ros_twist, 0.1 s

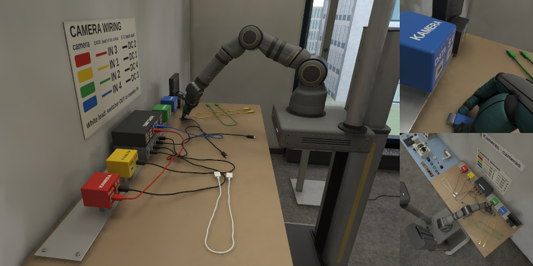R 594 -177 14, 48 -1 -88, -20 -98 -10, 4, tips 6 28 104, 13 52 106, 6 38 53. Base. Camera 331 1072 495, 13 -90 -41, -99 -14 1

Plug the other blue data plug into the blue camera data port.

twist: {linear: {x: 0.000, y: 0.000, z: 0.000}, angular: {x: 0.00, y: 0.00, z: 0.00}}
gripper: {position: 0.022}
thumb: {thumb_x: 0.027, thumb_y: -0.043, thumb_z: -0.001}
index: {index_x: -0.004, index_y: 0.043, index_z: -0.006}
middle: {middle_x: 0.000, middle_y: 0.000, middle_z: 0.016}
cmd_vel: {linear: {x: 0.000, y: 0.000}, angular: {z: 0.00}}
